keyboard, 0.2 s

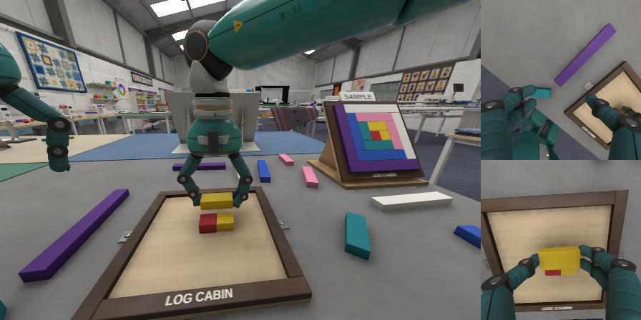R -43 168 263, 0 100 0, 99 0 10, 55, tips 0 -38 145, 12 34 147, -12 34 147. L -272 72 164, -1 100 1, 66 0 75, 75, tips 0 47 145, 12 -45 146, -12 -45 146. Base. Camera 217, 0 33 94, 100 0 0

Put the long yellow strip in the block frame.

R> a1 f4 x14
